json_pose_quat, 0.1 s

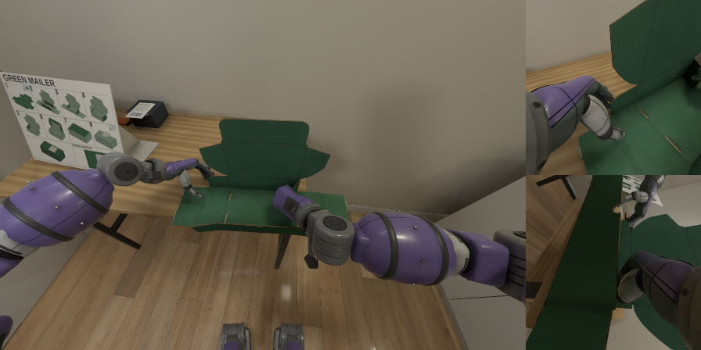R 437 -82 841, 67 -27 -70, 46 88 11, 0, tips 11 46 122, 16 56 127, 7 45 63, -10 43 56. L 479 183 845, -14 -45 -88, -95 30 0, 53, tips 15 -13 125, 21 -81 125, 4 -81 125, -12 -81 122. Base. Head 0 52. Camera 160 0 1306, 62 0 -79, 0 -100 0
{"right": {"position": [0.437, -0.082, 0.841], "rotation": [0.386, 0.242, 0.889, -0.044], "gripper": 0.000, "thumb": [0.011, 0.046, 0.122], "index": [0.016, 0.056, 0.127], "middle": [0.007, 0.045, 0.063], "ring": [-0.010, 0.043, 0.056]}, "left": {"position": [0.479, 0.183, 0.845], "rotation": [0.195, 0.573, -0.782, 0.146], "gripper": 0.053, "thumb": [0.015, -0.013, 0.125], "index": [0.021, -0.081, 0.125], "middle": [0.004, -0.081, 0.125], "ring": [-0.012, -0.081, 0.122]}, "base": [0.000, 0.000, 0.000], "head": [-0.001, 0.908]}

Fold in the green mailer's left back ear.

{"right": {"position": [0.438, -0.084, 0.831], "rotation": [0.378, 0.238, 0.893, -0.050], "thumb": [0.021, 0.080, 0.100], "index": [0.027, 0.009, 0.096]}, "left": {"position": [0.475, 0.183, 0.844], "rotation": [0.193, 0.574, -0.783, 0.142], "gripper": 0.054, "thumb": [0.015, -0.012, 0.125], "index": [0.021, -0.081, 0.126], "middle": [0.004, -0.081, 0.126]}, "head": [0.000, 0.907]}
